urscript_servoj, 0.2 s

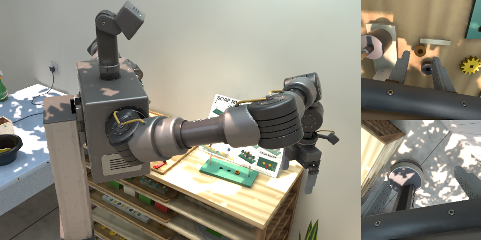R joints 121 42 -115 97 -84 22 141, 532 -353 373, 0 0 -100, 0 -100 0, 110. L joints 82 91 -126 84 -47 5 24, 251 702 60, 0 -1 -100, -87 -49 0, 38. Torso joints 898. Base. Camera -66 -1075 1029, 27 84 -47, 95 -30 2
servoj([2.1061, 0.7286, -2.0084, 1.6882, -1.4614, 0.3815, 2.4644]) # right
rq_move(0) # right
servoj([1.4331, 1.5850, -2.1928, 1.4643, -0.8145, 0.0813, 0.4209]) # left
rq_move(168) # left
set_torso([0.898])
set_base([0.000, 0.000, 0.0000])

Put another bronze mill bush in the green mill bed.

servoj([2.1068, 0.7297, -2.0081, 1.6908, -1.4618, 0.3812, 2.4658]) # right
servoj([1.4251, 1.5821, -2.1985, 1.4684, -0.7975, 0.0732, 0.4292]) # left
set_base([0.000, 0.000, 0.0002])
